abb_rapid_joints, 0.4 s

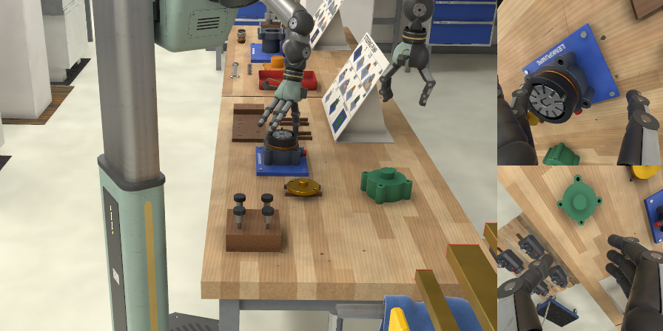R joints 109 42 -123 94 -71 14 16, 550 -293 258, -4 1 -100, -56 83 3, 75, tips 0 -47 145, 23 45 146, 0 45 147, -23 45 147. L joints 82 18 -116 98 -58 4 14, 388 32 89, -25 -12 -96, 87 41 -27, 126, tips 0 76 144, 23 -103 129, 0 -74 147, -23 -102 129. Torso joints 921. Base. Camera -657 -1524 806, 47 78 -41, 86 -51 1
T_ROB_R: MoveAbsJ [108.7,42.2,-122.5,94.1,-70.7,14.2,16.1], vmax, fine, tool0;
T_ROB_R: g_MoveTo 74.9;
T_ROB_R: Set_thumb [0.0,-47.3,144.5];
T_ROB_R: Set_index [23.0,45.3,146.3];
T_ROB_R: Set_middle [0.0,45.3,146.6];
T_ROB_R: Set_ring [-23.0,44.8,146.8];
T_ROB_L: MoveAbsJ [81.6,17.6,-116.1,97.7,-58.4,3.5,14.3], vmax, fine, tool0;
T_ROB_L: g_MoveTo 126.1;
T_ROB_L: Set_thumb [0.0,76.2,144.5];
T_ROB_L: Set_index [23.0,-102.5,129.1];
T_ROB_L: Set_middle [0.0,-74.4,146.8];
T_ROB_L: Set_ring [-23.0,-102.5,129.3];
Set_torso [921.3];
Set_base [0.0,0.0,0.0];

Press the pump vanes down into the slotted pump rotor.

T_ROB_R: g_MoveTo 74.1;
T_ROB_R: Set_thumb [0.0,-47.2,144.5];
T_ROB_R: Set_index [23.0,46.0,146.3];
T_ROB_R: Set_middle [0.0,45.7,146.6];
T_ROB_R: Set_ring [-23.0,45.5,146.6];
T_ROB_L: MoveAbsJ [81.8,17.8,-116.0,97.7,-58.5,3.8,14.1], vmax, fine, tool0;
T_ROB_L: Set_thumb [0.0,76.1,144.6];
T_ROB_L: Set_index [23.0,-102.6,129.0];
T_ROB_L: Set_middle [0.0,-74.7,146.3];
T_ROB_L: Set_ring [-23.0,-102.4,129.4];
Set_base [-0.1,-0.1,0.0];
